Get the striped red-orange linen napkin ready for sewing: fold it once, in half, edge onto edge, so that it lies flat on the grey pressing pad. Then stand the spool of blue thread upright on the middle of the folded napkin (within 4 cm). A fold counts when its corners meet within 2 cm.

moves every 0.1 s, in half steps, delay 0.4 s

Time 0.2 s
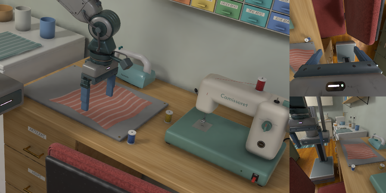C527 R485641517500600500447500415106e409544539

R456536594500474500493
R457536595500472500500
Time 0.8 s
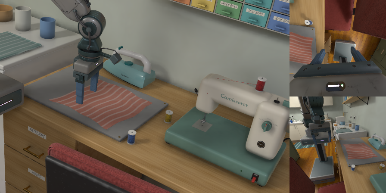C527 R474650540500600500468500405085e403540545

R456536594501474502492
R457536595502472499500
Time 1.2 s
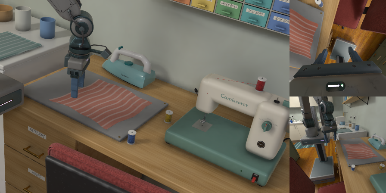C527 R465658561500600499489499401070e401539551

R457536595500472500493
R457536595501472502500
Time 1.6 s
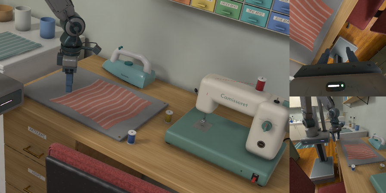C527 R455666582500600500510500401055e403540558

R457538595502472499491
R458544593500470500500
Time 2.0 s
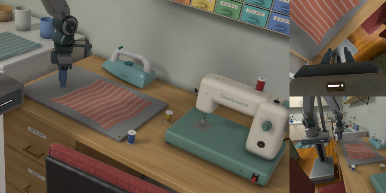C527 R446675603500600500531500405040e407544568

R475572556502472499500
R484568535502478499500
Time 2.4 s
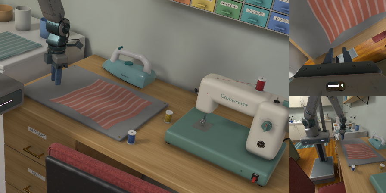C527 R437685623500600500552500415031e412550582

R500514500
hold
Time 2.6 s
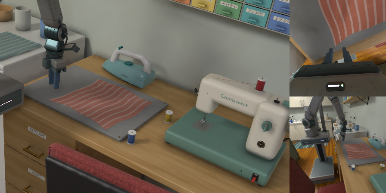C527 R435693628500600500561500421031e415556589

R500500500
hold
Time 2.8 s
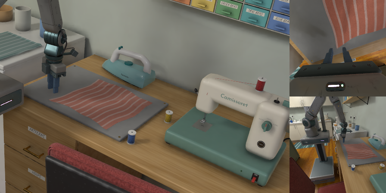C527 R434699629499600500565500424031e417560594

hold
R500502500500498500500
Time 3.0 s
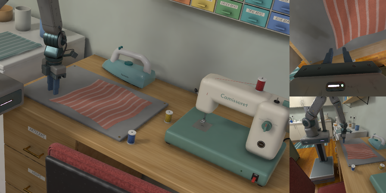C527 R434700629500600499565499424031e417561595

R500514500501486502500
R500528500501474502500
R500536500500468500500
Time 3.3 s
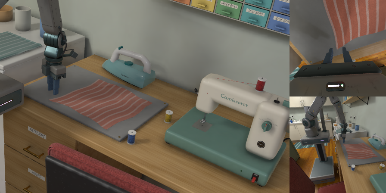C527 R434700629500600500565500424031e417562595

R500536500500470500500
R501532502502482499500
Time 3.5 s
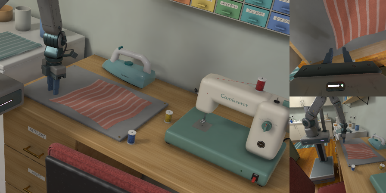C527 R434700630500600500567500426031e417562595

R500526500
R500514500
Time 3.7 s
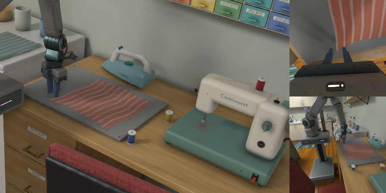C527 R434704629499600500575500433031e420564596

R500514500
hold
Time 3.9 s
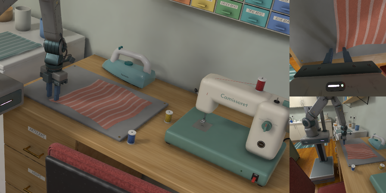C527 R434708630499600500581500442031e422567598

hold
R503510497
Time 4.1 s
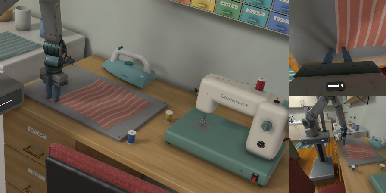C527 R434709630500600500582500442031e422568599

R507506495501500502491
R508506494
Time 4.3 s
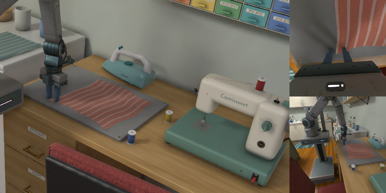C527 R434709630501600500582499442031e422568600

R511504491501502502483
R511504491
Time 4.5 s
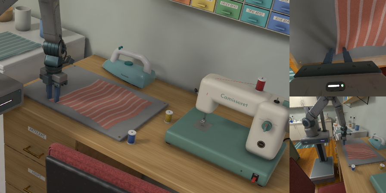C527 R434709630501600500582499442031e421568600

R511504491500500500493
R510504492500500500493
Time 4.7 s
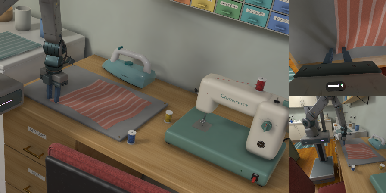C527 R435709629501600500582499443022e422568599

R505504496500502500495
hold
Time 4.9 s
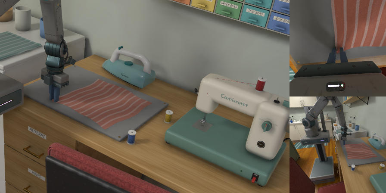C527 R436709629500600500582500442013e423568598

R504502498500500500500
R515488505
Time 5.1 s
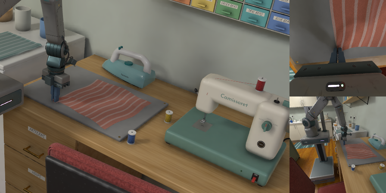C527 R437709628500600500582500443003e423569597

R529470512
R548460517501500502500
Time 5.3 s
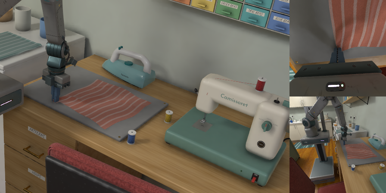C527 R437709628500600500582500442002e424569597

R566462518502500506500
R579472513506502508500
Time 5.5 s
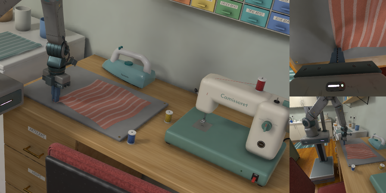C527 R438709628500600500582500443002e424569597

R581482503508502510500
R582490494508500510500
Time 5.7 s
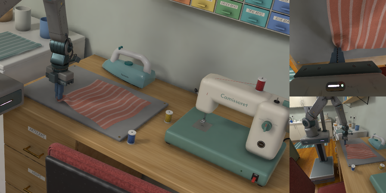C527 R442705629500600500582500442002e425568594

R579496487508500510500
R570500480507500508500
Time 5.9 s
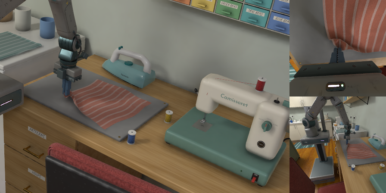C527 R450701631497600501582503442002e428568589

R557500475507500508500
R544498475506500508500
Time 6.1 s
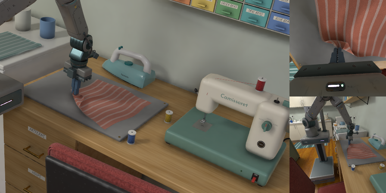C527 R459699631494600504581508442002e434570583

R536500477506500508500
R530500479506500508500
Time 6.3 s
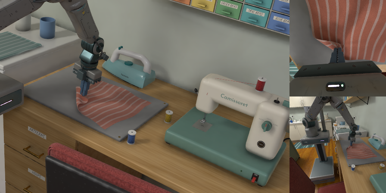C527 R467699630490599507581512442002e439575577

R527500476506500508500
R524500475507500508500
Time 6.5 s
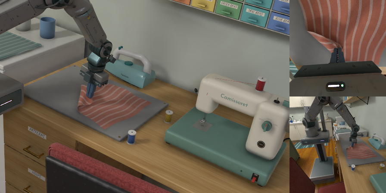C527 R473699627487599509581516443002e443578572

R524500475507500506500
R524500473505500507500
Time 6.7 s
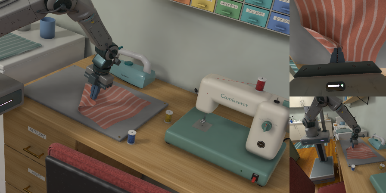C527 R476699625484598511580520443002e446580568

R522500474506500508500
R519500473506500508500
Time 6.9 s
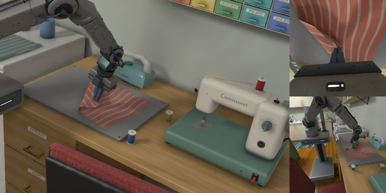C527 R479699622481597514579524444002e448583565

R518500469506500508500
R515500468505500507500
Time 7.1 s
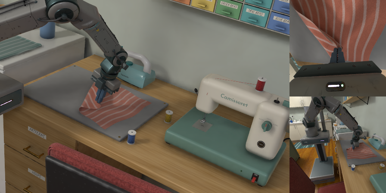C527 R482699619479596516579527444002e449585561

R515500468505500507500
R513504469506500508500
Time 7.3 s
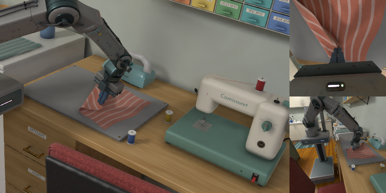C527 R485699616475595518578530445002e451587558

R512508467506500508500
R510510466506500508500
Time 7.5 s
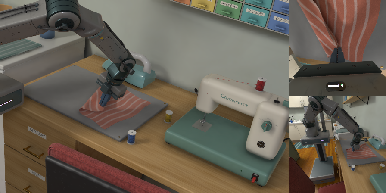C527 R486699613473594520577534446002e452589554

R507510465506500508500
R505510464506500508500
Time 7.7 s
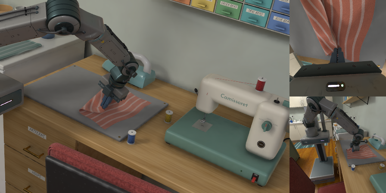C527 R488699609470593521576537446002e452591551

R505512464506500508500
R501514461505500507500
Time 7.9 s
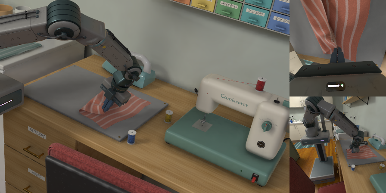C527 R489700606467591523575540447002e453593548

R499516460
R497514462501500502500
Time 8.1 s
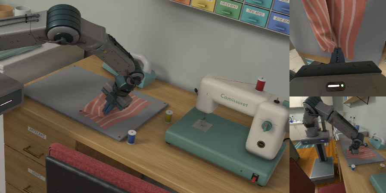C527 R490701602464590525573544448002e454596545

R498512468
R498508479
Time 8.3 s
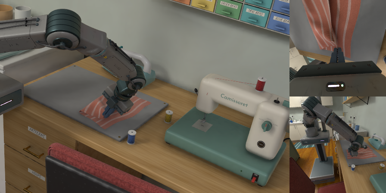C527 R490702598462588527572547449002e455598542

hold
R499500498
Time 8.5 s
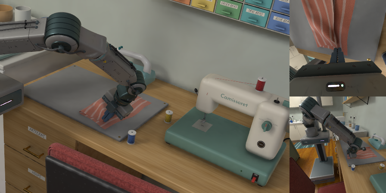C527 R490704593461588528572548450002e455599538

hold
hold
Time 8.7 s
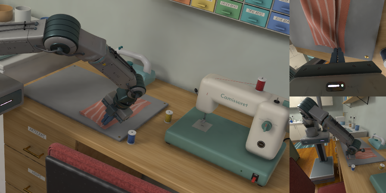C527 R490705590460587528571548450002e455600536

hold
hold
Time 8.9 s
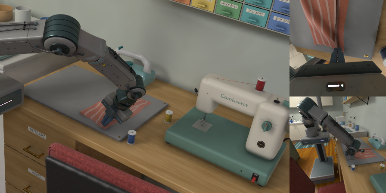C527 R490706590460588528572548450002e455600536

R503500497
R505502496
R505502496
R504500498500500500512
hold
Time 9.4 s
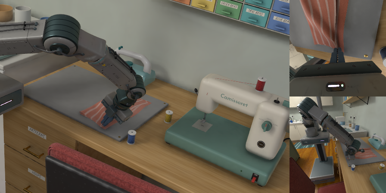C527 R490706589460588528572548450002e455600536

R500498500
hold
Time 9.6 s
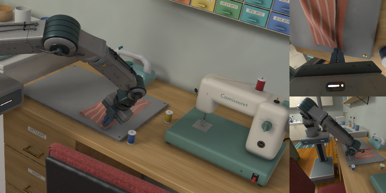C527 R491706589460587528571548450002e455601536

hold
hold
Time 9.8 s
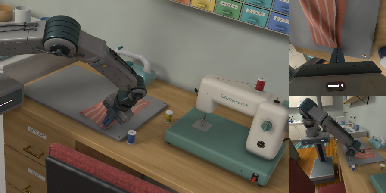C527 R491706589460587528572548450011e455601536

hold
hold
R515492489495500493510
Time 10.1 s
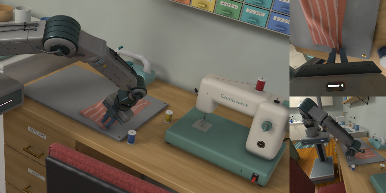C527 R491706589460587528572548450014e455601536

R531484476490500487512
R544472469487500479500
R551464466483500475504
R555462466480500473500
R557466464480500473522
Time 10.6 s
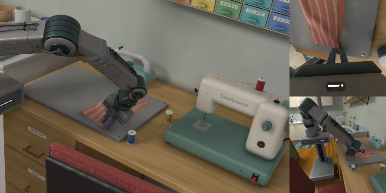C527 R492705588462589527572546449024e455600536

R560478462480500473500
R561488464481500475508
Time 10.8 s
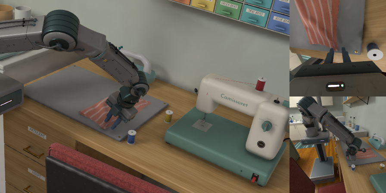C527 R497702584469592523575539447026e453596537

R550500473485500480500
R534508482489500485500
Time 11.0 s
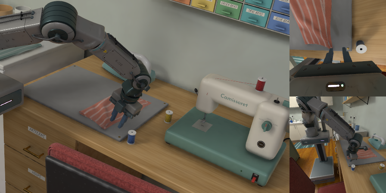C527 R503698581478596516579527445030e452591539

R517506489494500492500
R507502495498500494500
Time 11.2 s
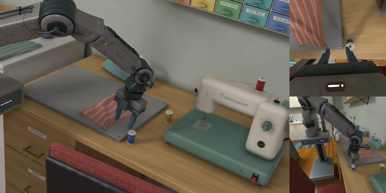C527 R509695577488599509581515443052e451588541

R502500499499500498500
hold
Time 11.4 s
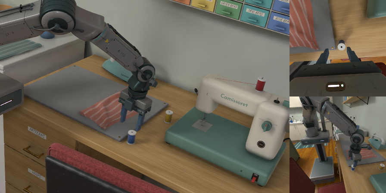C527 R515695574495600503582505442060e451587544

hold
hold
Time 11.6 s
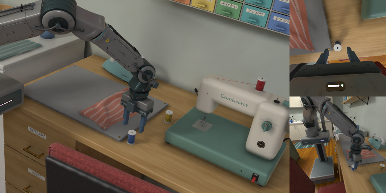C527 R517696572499600500582501442060e451587545

R496516500
R493530499500500500497
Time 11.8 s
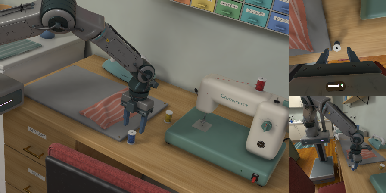C527 R518696572500600500582500442060e451587545

R496538500
R497538499
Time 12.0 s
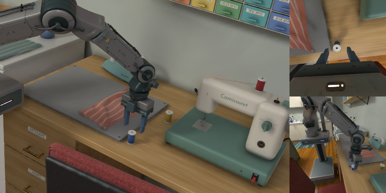C527 R518696572500600500582500442060e451587545

R499534498
R500528500
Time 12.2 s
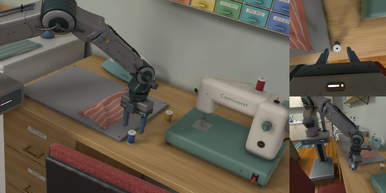C527 R517698572500600500582500442060e451588545

R500516500
R500506500
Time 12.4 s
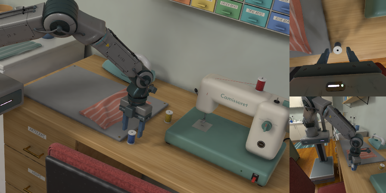C527 R517702572500600500582500442057e452590545

hold
hold
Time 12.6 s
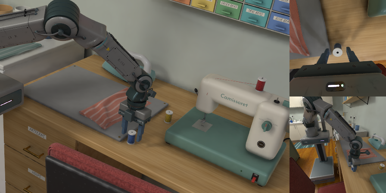C527 R517706572500600500582500442057e453592545

R500500500500500500467
hold
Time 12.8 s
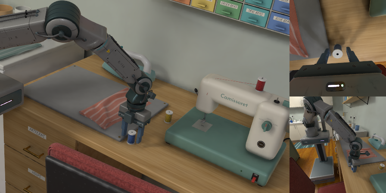C527 R517708572500600500582500442057e453593546

hold
hold
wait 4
